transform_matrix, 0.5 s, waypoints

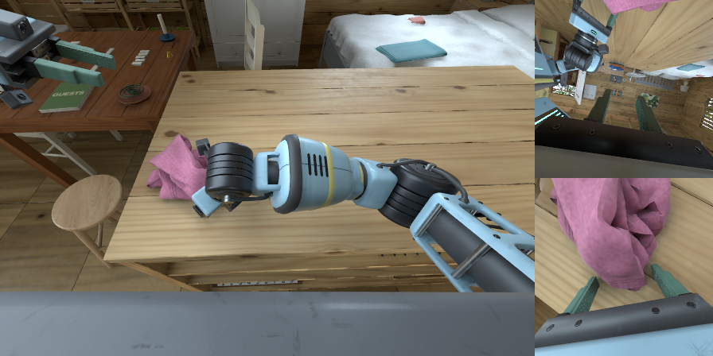R 437 120 839, 29 31 -91, 73 -68 0, 92. L 527 271 1104, 7 -95 -31, 100 7 0, 44. Base. Head 0 55. Camera 197 0 1270, 57 0 -82, 0 -100 0
right matrix: 0.615 0.734 0.288 0.437 0.665 -0.679 0.310 0.120 0.423 0.001 -0.906 0.839; gripper: 0.092
left matrix: -0.018 0.997 0.070 0.527 0.313 0.072 -0.947 0.271 -0.950 0.005 -0.313 1.104; gripper: 0.044
base: 0.000 0.000 0.000
head: 0.002 0.960

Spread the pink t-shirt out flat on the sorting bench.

right matrix: 0.617 0.732 0.289 0.437 0.664 -0.681 0.309 0.120 0.423 0.001 -0.906 0.839; gripper: 0.066
left matrix: -0.020 0.997 0.070 0.527 0.312 0.073 -0.947 0.271 -0.950 0.002 -0.313 1.104
